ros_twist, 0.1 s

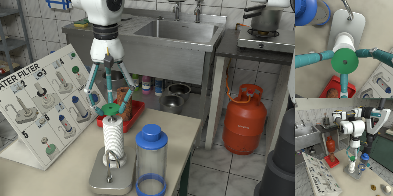R 511 97 219, 0 0 -100, 100 -6 0, 45, tips 0 -27 199, 26 16 199, -25 15 199. Camera 229 685 618, 25 -83 -49, -96 -29 0

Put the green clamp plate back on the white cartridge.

twist: {linear: {x: -0.010, y: -0.003, z: -0.010}, angular: {x: 0.00, y: 0.00, z: 0.00}}
gripper: {position: 0.030}
thumb: {thumb_x: 0.000, thumb_y: 0.000, thumb_z: 0.000}
index: {index_x: 0.000, index_y: 0.000, index_z: 0.000}
middle: {middle_x: 0.000, middle_y: 0.000, middle_z: 0.000}
